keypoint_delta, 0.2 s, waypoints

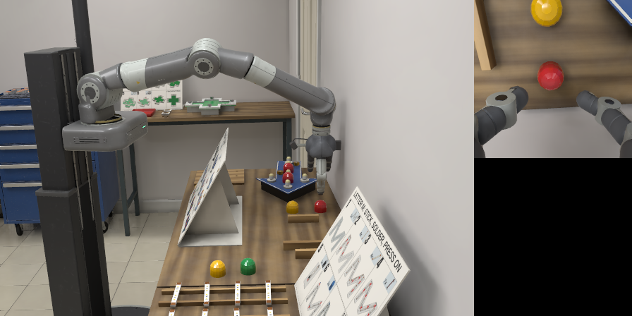R 261 603 1738, 0 100 3, 10 -3 99, 53, tips 0 -39 176, 30 123 159, 0 37 178, -30 125 157. Base. Camera 700, -1 28 96, 100 3 0

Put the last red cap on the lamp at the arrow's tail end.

R500508499501500495502501504t500500500i500503497m500500500 B500500500
